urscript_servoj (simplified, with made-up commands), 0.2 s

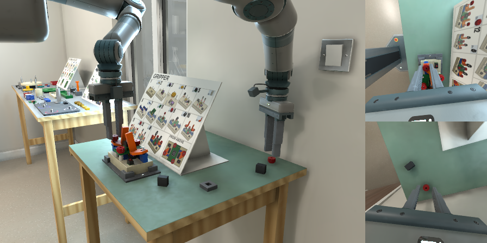R joints 77 23 -116 56 -83 58 -123, 724 -251 43, 0 0 -100, 39 92 0, 40. L joints 83 10 -130 132 -126 66 -132, 312 46 95, 0 0 -100, 100 9 0, 23. Torso joints 917. Base. Camera -1 -801 367, 55 80 -25, 83 -56 0
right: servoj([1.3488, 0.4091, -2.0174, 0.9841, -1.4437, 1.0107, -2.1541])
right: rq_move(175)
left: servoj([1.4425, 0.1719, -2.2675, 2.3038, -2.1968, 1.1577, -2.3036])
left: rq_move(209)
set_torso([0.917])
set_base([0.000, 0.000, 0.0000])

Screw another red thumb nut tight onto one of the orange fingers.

left: servoj([1.4870, 0.1325, -2.3229, 2.3017, -2.2036, 1.0940, -2.6058])
left: rq_move(228)
set_base([0.000, 0.000, -0.0004])
